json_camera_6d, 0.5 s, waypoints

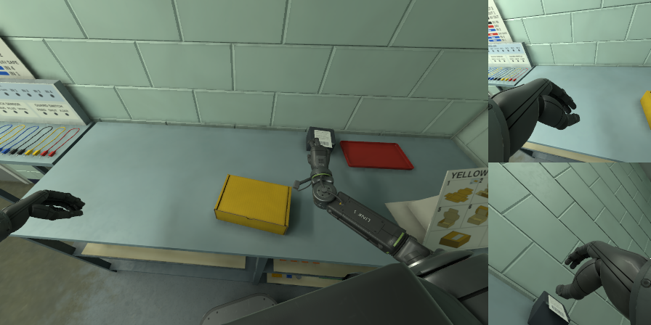R 249 -49 691, 7 -33 94, 5 -94 -33, 39, tips 12 13 104, 20 65 106, 5 65 105, -8 34 55, -18 33 50. L -402 112 441, 52 36 78, 42 68 -60, 9, tips 13 -29 105, 17 -50 105, 4 -50 105, -11 -50 102, -23 -52 92. Base. Head -15 49. Camera 1464, 0 -66 -75
{"right": {"position": [0.249, -0.049, 0.691], "rotation": [-0.996, -0.069, 0.055, 0.047, -0.941, -0.334], "gripper": 0.039, "thumb": [0.012, 0.013, 0.104], "index": [0.020, 0.065, 0.106], "middle": [0.005, 0.065, 0.105], "ring": [-0.008, 0.034, 0.055], "little": [-0.018, 0.033, 0.050]}, "left": {"position": [-0.402, 0.112, 0.441], "rotation": [0.742, -0.639, -0.203, 0.424, 0.682, -0.596], "gripper": 0.009, "thumb": [0.013, -0.029, 0.105], "index": [0.017, -0.050, 0.105], "middle": [0.004, -0.050, 0.105], "ring": [-0.011, -0.050, 0.102], "little": [-0.023, -0.052, 0.092]}, "base": [0.000, 0.000, 0.000], "head": [-0.269, 0.854]}

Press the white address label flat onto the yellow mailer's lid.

{"right": {"position": [0.349, -0.070, 0.761], "rotation": [-0.980, -0.154, 0.127, 0.102, -0.933, -0.345], "gripper": 0.039, "thumb": [0.012, 0.014, 0.104], "index": [0.020, 0.066, 0.106], "middle": [0.005, 0.065, 0.105], "ring": [-0.009, 0.034, 0.055], "little": [-0.017, 0.033, 0.049]}, "left": {"position": [-0.401, 0.112, 0.441], "rotation": [0.742, -0.639, -0.202, 0.424, 0.681, -0.596], "gripper": 0.009, "thumb": [0.013, -0.028, 0.105], "index": [0.017, -0.050, 0.105], "middle": [0.004, -0.050, 0.106], "ring": [-0.011, -0.051, 0.102], "little": [-0.023, -0.052, 0.092]}, "base": [0.000, 0.000, 0.000], "head": [-0.268, 0.854]}
